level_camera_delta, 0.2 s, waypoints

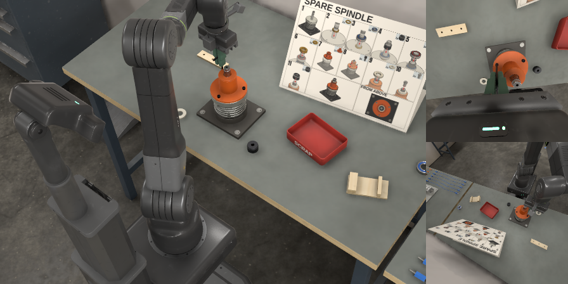R -78 1156 1218, 0 100 1, 72 0 -69, 4. Base. Camera 1349, -7 78 62, 100 9 0

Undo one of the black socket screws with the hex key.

R501501499500465500496 B500500500
